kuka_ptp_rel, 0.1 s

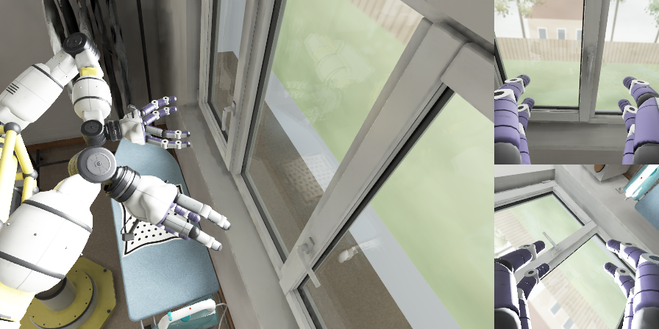R joints 153 44 -114 102 -92 89 98, 734 -435 1458, 71 -30 -64, -35 63 -69, 136, tips 29 -82 235, 29 79 235, -29 79 235, -29 -79 235. L joints 120 35 -104 132 -158 95 14, 765 180 1314, 100 7 0, 7 -100 2, 202, tips 29 117 234, 29 -117 235, -29 -117 235, -29 117 234. Torso joints 580. Camera 617 -853 2259, 30 59 -75, 94 -30 14

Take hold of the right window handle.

R: PTP_REL {A1 -0.69, A2 2.00, A3 -0.61, A4 1.65, A5 -3.80, A6 -2.72, A7 -1.75}
R: GRIP(127.2)
R: SET_thumb({thumb_x 0.0, thumb_y 3.2, thumb_z 0.0})
R: SET_index({index_x 0.0, index_y -1.9, index_z 0.0})
R: SET_middle({middle_x 0.0, middle_y -1.9, middle_z 0.0})
R: SET_ring({ring_x 0.0, ring_y 1.9, ring_z 0.0})
L: PTP_REL {A1 -0.04, A2 -0.01, A3 -0.02, A4 -0.07, A5 -0.02, A6 -0.05, A7 -0.01}
